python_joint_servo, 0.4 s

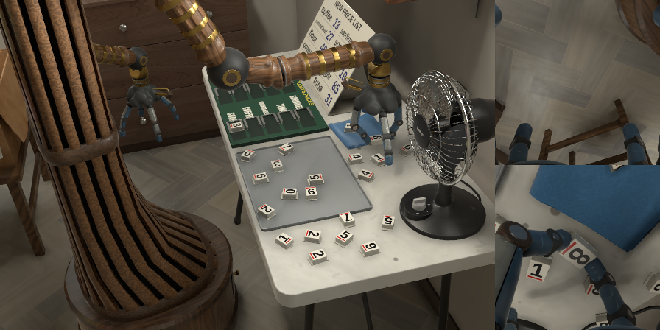R joints 11 20 3 73 -1 -93 8, 674 -375 778, 0 0 -100, 93 -37 0, 29, tips 0 -23 178, 140 0 161, 0 25 178, -140 0 161. L joints -1 -30 23 89 13 -62 65, 198 419 567, 0 0 -100, 0 -100 0, 195, tips 0 110 179, 110 0 179, 0 -110 179, -110 0 179. Torso joints 509. Base. Camera -242 -1572 1774, 31 75 -58, 90 -44 -8
right.servo_j([0.190, 0.351, 0.050, 1.276, -0.014, -1.624, 0.143])
right.gripper.move(0.029)
right.move_thumb(0.000, -0.023, 0.178)
right.move_index(0.140, 0.000, 0.161)
right.move_middle(0.000, 0.025, 0.178)
right.move_ring(-0.140, 0.000, 0.161)
left.servo_j([-0.023, -0.525, 0.408, 1.558, 0.227, -1.080, 1.127])
left.gripper.move(0.195)
left.move_thumb(0.000, 0.110, 0.179)
left.move_index(0.110, 0.000, 0.179)
left.move_middle(0.000, -0.110, 0.179)
left.move_ring(-0.110, 0.000, 0.179)
torso.move(0.509)
base.move(0.000, 0.000, 0.000)

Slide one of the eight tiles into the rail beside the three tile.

right.servo_j([0.156, 0.239, 0.037, 1.490, -0.006, -1.725, 0.171])
right.gripper.move(0.014)
right.move_thumb(0.000, 0.006, 0.159)
right.move_index(0.140, 0.000, 0.160)
right.move_middle(0.000, -0.018, 0.147)
right.move_ring(-0.141, 0.000, 0.161)
